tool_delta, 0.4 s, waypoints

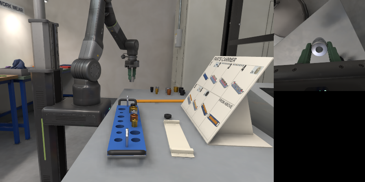R -31 162 1284, 0 100 0, 56 0 83, 37. Base. Camera 264, 0 20 98, 100 -2 0

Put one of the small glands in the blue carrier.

R446427475500500500490 B500500500
